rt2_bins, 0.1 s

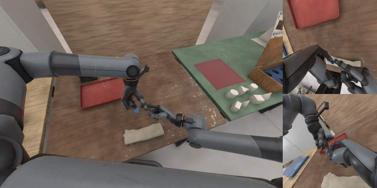R 341 1 126, -39 89 -24, 92 40 -1, 0, tips 35 77 94, 30 110 121, 6 41 65, -13 38 59. L 375 46 148, -61 -52 -60, -10 -70 71, 44, tips 12 5 123, 25 -66 125, 6 -44 75, -13 -40 66. Base. Head 6 54. Camera 123 7 632, 58 6 -81, 10 -100 0

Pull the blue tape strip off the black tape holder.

0 128 129 128 128 128 128 255 128 128 128 128 128 128 128 128 128 128 128 128 128 128 128 128 128 128 127 128 128 128 128 128 128 128 128 128 128 128 128 128 128 128 128 128
